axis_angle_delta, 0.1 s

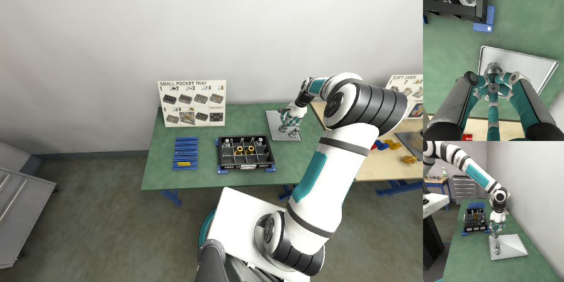R 683 -23 138, 0 -1 -100, 92 -40 1, 18, tips 0 -17 147, 16 -5 146, 10 14 146, -10 14 146, -16 -5 146. Base. Camera 9 211 799, 50 19 -85, 35 -94 0

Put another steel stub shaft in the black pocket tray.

position: -1.2 1.1 5.0; rotation: 0.58 0.47 0.67 0.7; gripper: 0.3; thumb: 0.0 1.8 -1.0; index: -2.3 0.7 -1.5; middle: -1.4 -1.9 -1.5; ring: 1.4 -1.9 -1.5; little: 2.2 0.6 -1.4
base: 0.0 0.0 0.0
